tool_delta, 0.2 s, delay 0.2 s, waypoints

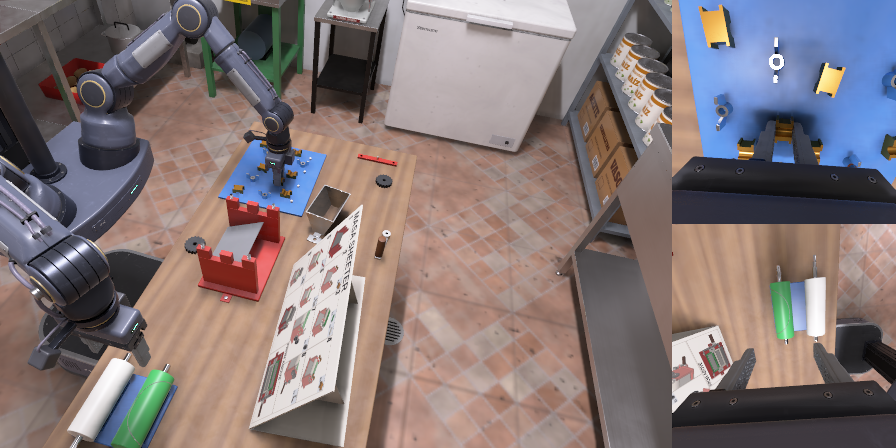R -298 700 334, 0 100 0, -97 0 25, 75. L -101 917 1020, 0 100 0, 22 0 97, 21. Base. Camera 933, 6 73 68, 100 -8 0

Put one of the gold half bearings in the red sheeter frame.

R500501500500500500500 L500500490500500500480
